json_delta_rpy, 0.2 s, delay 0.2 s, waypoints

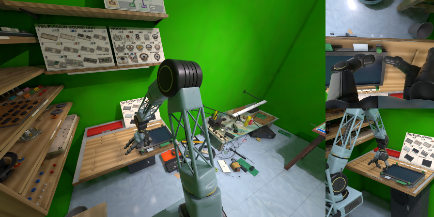R 617 87 103, 0 8 -100, 1 100 8, 20, tips 0 -24 158, 30 125 157, 0 19 160, -30 125 157. Base. Camera 22 167 838, 77 -34 -54, -40 -91 0

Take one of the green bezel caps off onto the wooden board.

{"arm": {"position": {"x": -0.7, "y": 2.1, "z": -24.4}, "rotation": {"roll": -0.6, "pitch": 0.3, "yaw": 0.3}, "grip": 0.12, "thumb": {"thumb_x": 0.0, "thumb_y": 1.0, "thumb_z": -1.0}, "index": {"index_x": 0.0, "index_y": 0.1, "index_z": -0.1}, "middle": {"middle_x": 0.0, "middle_y": 1.0, "middle_z": 0.0}, "ring": {"ring_x": 0.0, "ring_y": 0.1, "ring_z": -0.1}}, "base": {"forward": 0.4, "left": 0.0, "turn_left": 0.0}}
